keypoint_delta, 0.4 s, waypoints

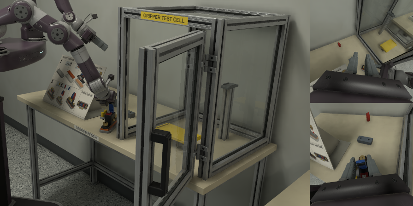R -190 588 1726, 20 62 76, 97 1 -26, 34. L -238 327 1834, 78 62 8, 10 0 -100, 24. Base. Camera 711, 1 32 95, 100 -4 0

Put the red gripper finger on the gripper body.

R499488497499500499499500499 L500500500 B500500500
